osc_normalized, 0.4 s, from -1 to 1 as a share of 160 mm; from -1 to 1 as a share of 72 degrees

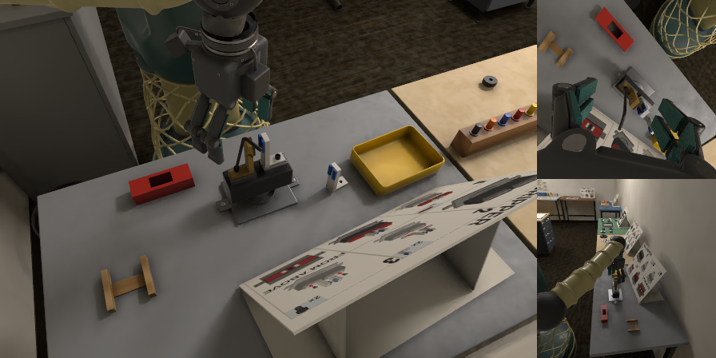R 692 -25 196, -4 -4 -100, -56 83 -1, 95. Camera 1069 -89 601, -55 17 -81, 30 96 0

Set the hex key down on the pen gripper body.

[0.012, 0.022, 0.005, -0.070, 0.066, 0.001, 0.17]
